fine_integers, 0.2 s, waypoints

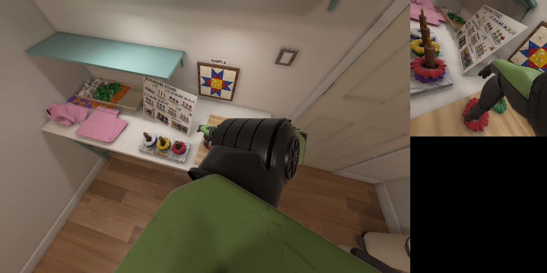R 320 -409 861, 14 9 -99, 86 -51 8, 96, tips 15 -12 123, 24 105 125, 6 106 125, -10 40 66. Base. Head -58 60. Camera 85 -57 1613, 26 -42 -87, -85 -53 0
31984,-40851,86126,-27115,-15469,-2626,9600,1534,-1209,12272,2362,10485,12462,649,10585,12539,-989,4047,6553,0,0,0,-10124,10488

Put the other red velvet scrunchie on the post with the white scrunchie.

29570,-42561,84804,-27574,-13959,-2172,9600,1539,-1212,12271,2365,10613,12444,644,10589,12536,-992,4057,6535,-2,-3,0,-10122,10487
